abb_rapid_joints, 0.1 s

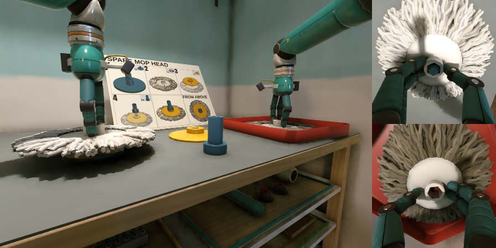R joints -57 128 62 40 -56 82 -162, 493 -657 35, 0 0 -100, 71 -70 0, 52, tips 0 -35 146, 12 34 147, -12 34 146. L joints 126 21 -73 60 -87 95 -125, 556 -93 58, 0 0 -100, -98 21 0, 29, tips 0 24 145, 12 -23 147, -12 -20 146. Torso joints 331. Base. Camera 166 -52 112, 82 -55 -14, -56 -83 0
T_ROB_R: MoveAbsJ [-57.2,127.5,62.3,39.8,-55.9,81.6,-162.2], vmax, fine, tool0;
T_ROB_R: g_MoveTo 51.9;
T_ROB_R: Set_thumb [0.0,-35.3,145.5];
T_ROB_R: Set_index [11.5,33.9,146.8];
T_ROB_R: Set_middle [-11.5,33.7,146.5];
T_ROB_L: MoveAbsJ [126.5,21.0,-72.9,60.3,-86.7,95.0,-125.3], vmax, fine, tool0;
T_ROB_L: g_MoveTo 28.5;
T_ROB_L: Set_thumb [0.0,24.2,145.1];
T_ROB_L: Set_index [11.5,-22.6,146.7];
T_ROB_L: Set_middle [-11.5,-20.4,146.4];
Set_torso [331.2];
Set_base [0.0,0.0,0.0];

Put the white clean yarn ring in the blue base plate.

T_ROB_R: MoveAbsJ [-57.2,127.6,62.3,39.7,-55.8,81.6,-162.2], vmax, fine, tool0;
T_ROB_R: g_MoveTo 52.8;
T_ROB_R: Set_thumb [0.0,-35.5,145.5];
T_ROB_R: Set_index [11.5,34.4,146.8];
T_ROB_R: Set_middle [-11.5,34.7,146.4];
T_ROB_L: MoveAbsJ [126.1,21.0,-73.1,60.4,-86.9,94.7,-125.3], vmax, fine, tool0;
T_ROB_L: g_MoveTo 13.8;
T_ROB_L: Set_thumb [0.0,0.7,135.7];
T_ROB_L: Set_index [11.5,-3.7,140.5];
T_ROB_L: Set_middle [-11.5,-3.5,140.6];
Set_base [0.0,0.2,0.0];
